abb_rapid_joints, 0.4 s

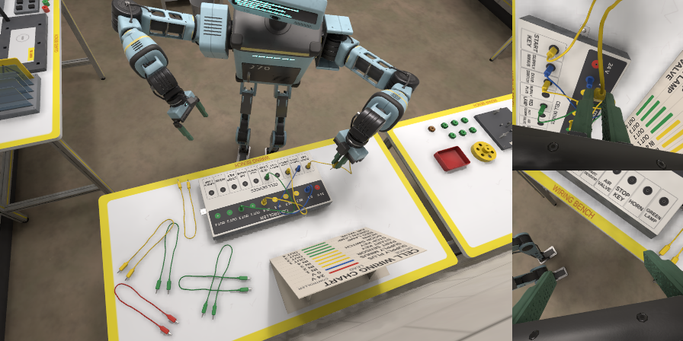R joints -10 117 42 114 126 -59 -37, 473 -271 213, 15 45 -88, 95 -31 0, 110. L joints 126 46 -83 89 -85 90 -17, 590 256 217, 16 -16 -97, 87 50 6, 12. Torso joints 382. Base. Camera 1090 -67 1056, -47 3 -88, -6 100 7
T_ROB_R: MoveAbsJ [-10.1,116.8,42.3,114.0,125.7,-58.8,-37.3], vmax, fine, tool0;
T_ROB_R: g_MoveTo 110.0;
T_ROB_L: MoveAbsJ [126.1,46.3,-82.6,88.5,-84.7,89.6,-17.4], vmax, fine, tool0;
T_ROB_L: g_MoveTo 11.8;
Set_torso [382.4];
Set_base [0.0,0.0,0.0];

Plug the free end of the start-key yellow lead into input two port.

T_ROB_R: MoveAbsJ [-10.0,116.8,42.4,113.9,125.8,-58.9,-37.2], vmax, fine, tool0;
T_ROB_L: MoveAbsJ [127.7,40.1,-83.8,84.9,-84.3,94.0,-30.1], vmax, fine, tool0;
T_ROB_L: g_MoveTo 0.0;
Set_base [0.2,0.2,0.0];
